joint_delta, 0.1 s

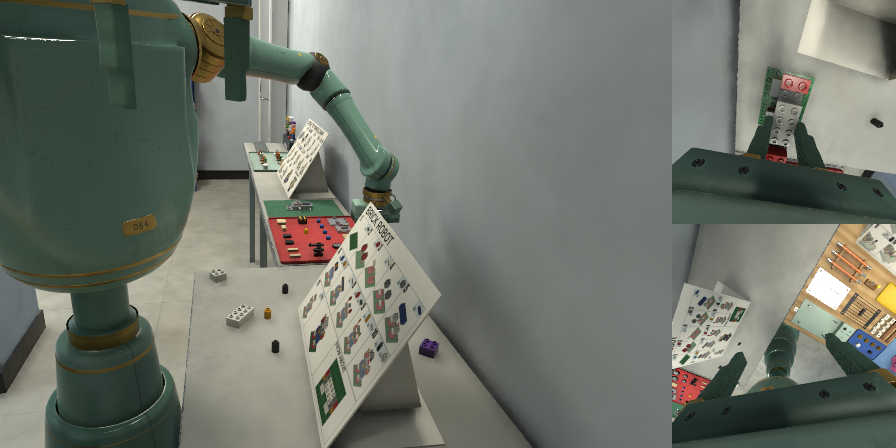R joints 126 30 -105 91 -99 114 -160, 451 -147 528, 0 0 -100, 0 -100 0, 110. L joints 40 85 -80 93 97 -56 -20, 287 540 114, 0 0 -100, -71 -71 0, 31. Torso joints 477. Base. Camera 797 -432 567, -51 79 -34, 83 55 6

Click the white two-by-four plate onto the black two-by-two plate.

R500499500500500500500500 L496504498500500508494490 B500500500
